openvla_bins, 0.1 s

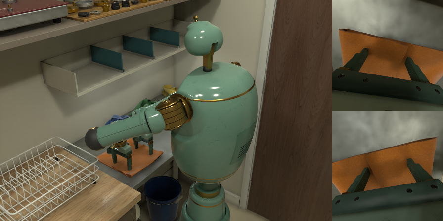R -121 212 1792, 4 89 46, 79 25 -56, 92. L -222 273 1682, 4 89 46, -79 -25 56, 91. Base. Camera 1919, -1 -88 -48

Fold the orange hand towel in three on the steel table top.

129 128 128 128 128 129 221 128 128 128 128 128 129 221 128 128 128
